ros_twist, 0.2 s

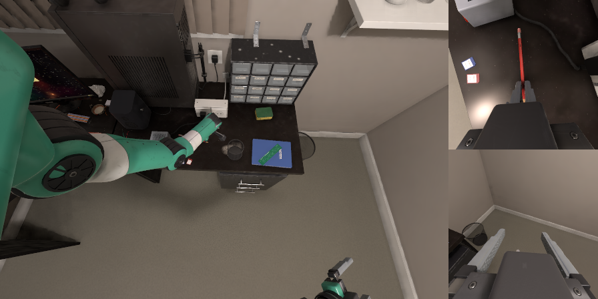R 535 -200 281, 84 0 -54, 0 -100 0, 80. L 192 465 35, -29 20 -94, 50 86 3, 6. Base. Head 75 68. Camera 215 55 857, 10 36 -93, 97 -26 0

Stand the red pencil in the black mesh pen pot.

right_twist: {linear: {x: 0.000, y: 0.000, z: 0.000}, angular: {x: 0.00, y: 0.00, z: 0.00}}
right_gripper: {position: 0.080}
left_twist: {linear: {x: 0.061, y: -0.020, z: 0.202}, angular: {x: 0.75, y: -0.30, z: 0.50}}
left_gripper: {position: 0.000}
cmd_vel: {linear: {x: 0.000, y: 0.000}, angular: {z: 0.00}}
head: {pan: 0.00, tilt: 0.00}
